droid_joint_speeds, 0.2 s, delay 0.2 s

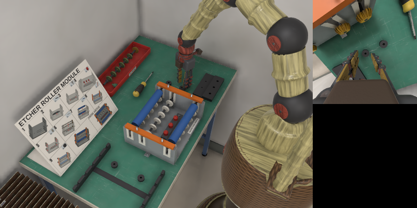R joints 28 29 40 84 0 28 -93, 529 -261 41, 0 0 -100, 90 -43 -1, 44. Torso joints 361. Base. Camera 95 818 1232, 31 -57 -76, -88 -48 0

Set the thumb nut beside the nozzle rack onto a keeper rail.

[0.00, 0.09, 0.02, -0.05, 0.00, -0.06, 0.00, 0.67, 0.000, 0.000, 0.000, 0.00]
